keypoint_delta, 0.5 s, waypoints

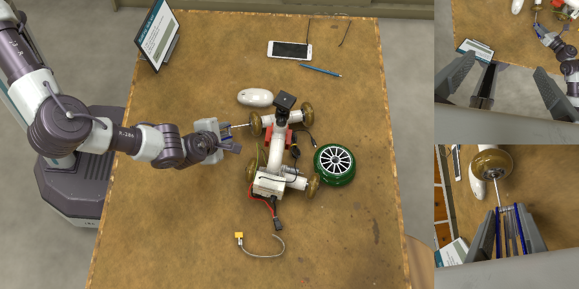R 2 1055 654, 41 66 63, 15 63 -76, 36. L -49 605 827, 0 100 0, -9 0 -100, 104. Camera 1896, -2 86 50, 100 2 0

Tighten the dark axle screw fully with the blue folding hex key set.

R503528477500471510488433574 L500500500
